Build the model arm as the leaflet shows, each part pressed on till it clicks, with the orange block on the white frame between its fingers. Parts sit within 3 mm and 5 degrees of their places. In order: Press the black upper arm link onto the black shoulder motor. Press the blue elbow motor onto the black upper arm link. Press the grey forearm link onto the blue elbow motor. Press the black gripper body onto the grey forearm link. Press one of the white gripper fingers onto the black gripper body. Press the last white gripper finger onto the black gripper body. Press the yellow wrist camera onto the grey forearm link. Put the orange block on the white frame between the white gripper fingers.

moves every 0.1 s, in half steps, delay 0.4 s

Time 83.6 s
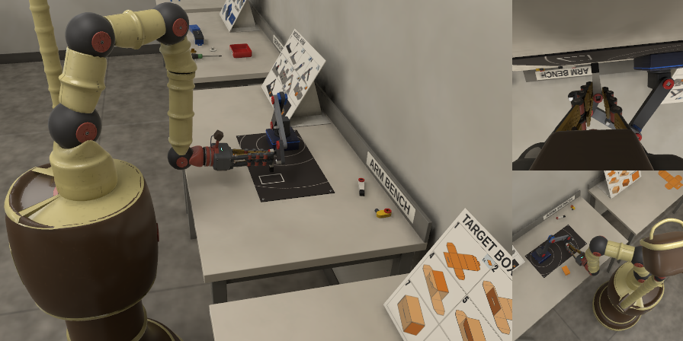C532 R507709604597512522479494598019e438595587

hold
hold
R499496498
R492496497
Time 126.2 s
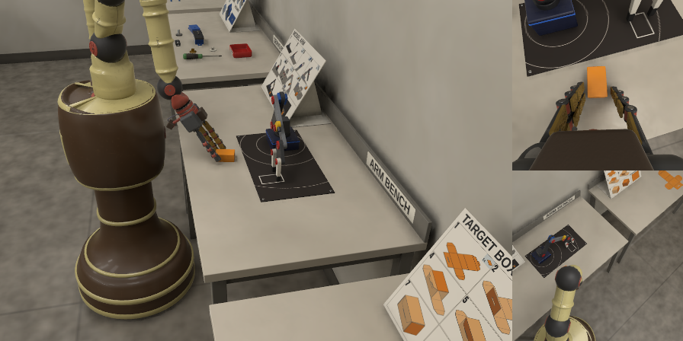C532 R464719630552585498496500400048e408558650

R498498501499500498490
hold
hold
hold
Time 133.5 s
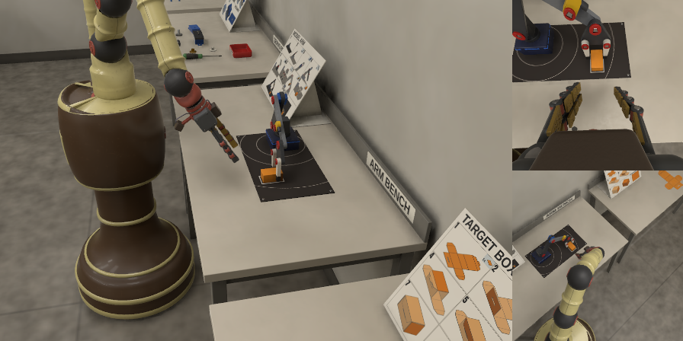C532 R479696590551585511520500402070e403557639

done
